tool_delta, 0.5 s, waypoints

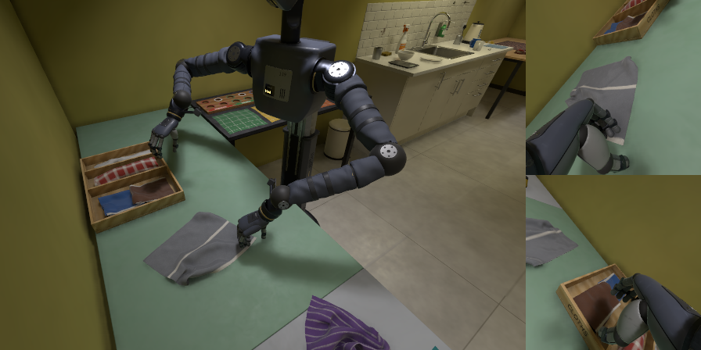R -378 571 881, -9 98 -15, -52 -18 -84, 60, tips 15 9 124, 21 85 126, 4 85 125, -12 84 122, -28 86 110. L -30 717 574, 4 100 4, 99 -5 11, 36, tips 14 -3 124, 21 -55 125, 4 -54 125, -12 -56 122, -28 -76 109. Base. Camera 732, 1 61 79, 100 -2 0

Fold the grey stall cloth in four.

R500501500500500500506t498486500i502491502m498491503r498490502l498497500 L500502504499500500501t500500500i500499500m500499500r500500500l500500500 B500500500
